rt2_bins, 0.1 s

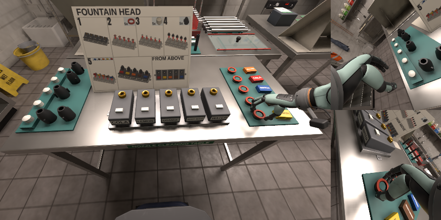R 470 -376 28, 0 0 -100, 81 59 0, 36, tips 13 15 105, 18 64 106, 3 64 105. L 462 482 142, 0 0 -100, -96 -26 0, 42, tips 12 -12 104, 18 -67 105, 4 -67 105. Base. Head -3 37. Camera 224 -5 406, 59 -5 -80, -6 -100 2

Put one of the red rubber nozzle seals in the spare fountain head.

0 128 129 137 128 128 128 203 129 134 125 128 124 126 128 126 127 128 128 128 128 128 128 121 128 128 128 128 128 128 128 128 128 128 128 128 128 128
